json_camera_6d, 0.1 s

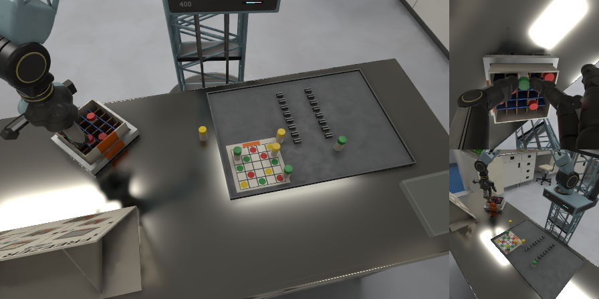R -380 -37 739, -12 42 90, -78 -60 17, 14, tips 0 -20 175, 30 100 174, 0 17 178, -30 103 174. Camera 1583, 0 -51 -86
{"arm": {"position": [-0.380, -0.037, 0.739], "rotation": [-0.609, 0.683, -0.403, -0.784, -0.597, 0.171], "gripper": 0.014, "thumb": [0.000, -0.020, 0.175], "index": [0.030, 0.100, 0.174], "middle": [0.000, 0.017, 0.178], "ring": [-0.030, 0.103, 0.174]}}

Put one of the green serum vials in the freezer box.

{"arm": {"position": [-0.384, -0.038, 0.744], "rotation": [-0.609, 0.683, -0.403, -0.792, -0.557, 0.251], "gripper": 0.000, "thumb": [0.000, -0.002, 0.168], "index": [0.030, 0.100, 0.174], "middle": [0.000, -0.013, 0.164], "ring": [-0.030, 0.108, 0.170]}}
